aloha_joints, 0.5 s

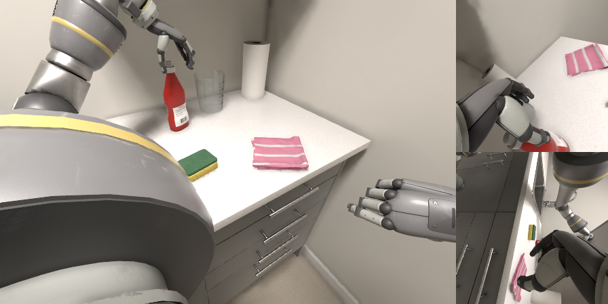R joints 123 32 -98 116 125 -29 -91, 521 112 110, 39 58 -71, -78 62 8, 25, tips 12 13 104, 13 65 105, 6 36 62, -8 34 55, -18 33 50. L joints -28 73 99 90 91 -99 -17, 411 623 222, 1 -1 -100, -100 1 -1, 62, tips 12 -2 104, 18 -76 105, 3 -77 105, -11 -77 102, -23 -78 91. Torso joints 165. Camera 239 74 361, 41 68 -61, 86 -52 0
[-0.496, 1.276, 1.728, 1.574, 1.586, -1.721, -0.289, 0.77, 0.012, -0.002, 0.104, 0.018, -0.076, 0.105, 0.003, -0.077, 0.105, -0.011, -0.077, 0.102, -0.023, -0.078, 0.091, 2.155, 0.555, -1.717, 2.029, 2.189, -0.506, -1.584, 0.32, 0.012, 0.013, 0.104, 0.013, 0.065, 0.105, 0.006, 0.036, 0.062, -0.008, 0.034, 0.055, -0.018, 0.033, 0.050, 0.165]

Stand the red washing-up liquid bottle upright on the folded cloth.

[-0.495, 1.285, 1.732, 1.548, 1.569, -1.731, -0.312, 0.77, 0.013, -0.002, 0.104, 0.018, -0.077, 0.105, 0.003, -0.077, 0.105, -0.011, -0.077, 0.102, -0.023, -0.078, 0.091, 2.154, 0.565, -1.716, 2.038, 2.187, -0.509, -1.583, 0.31, 0.012, 0.013, 0.104, 0.013, 0.065, 0.105, 0.006, 0.036, 0.063, -0.009, 0.033, 0.055, -0.018, 0.032, 0.050, 0.165]
